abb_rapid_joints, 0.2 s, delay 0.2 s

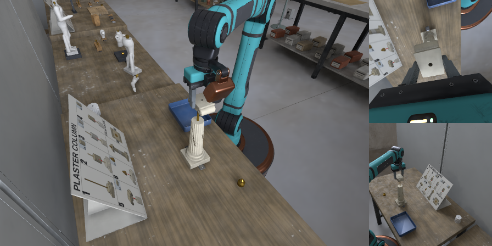R joints -14 -16 104 0 92 -57, 474 105 304, 0 0 -100, -94 33 0, 56. Camera 913 439 717, -54 -50 -68, -69 72 2
MoveAbsJ [-14.2,-16.0,103.9,0.0,92.2,-56.6], vmax, fine, tool0;
g_MoveTo 55.8;

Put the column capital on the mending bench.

MoveAbsJ [-21.4,-12.1,100.6,0.1,91.5,-49.4], vmax, fine, tool0;
g_MoveTo 51.9;
